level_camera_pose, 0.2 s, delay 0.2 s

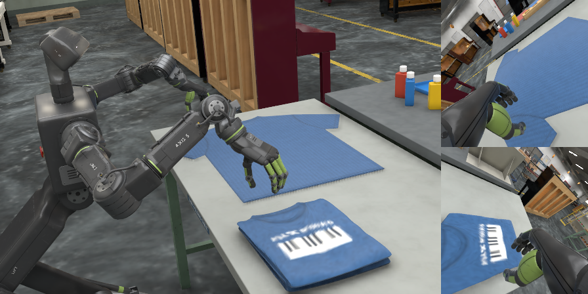R 52 604 1192, 1 100 0, 95 -1 -32, 46, tips 15 16 125, 21 77 126, 4 77 125, -12 77 122, -27 80 110. L -138 650 1892, 0 100 0, -89 0 -46, 46, tips 15 -16 125, 21 -77 126, 4 -77 125, -12 -77 122, -28 -80 110. Base. Camera 1611, -4 39 92, 100 9 0
R513651548501600500595499468046t500500500i500500500m500500500r500500500l500500500 L465662723500600500411500454046t500500500i500500500m500500500r500500500l500500500 B500500500

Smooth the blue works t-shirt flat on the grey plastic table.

R511660568501600501599500484038t500502499i500499500m500498500r500499500l500498500 L460669726500600500416500446038t500497499i500502499m500502500r500501500l500502500
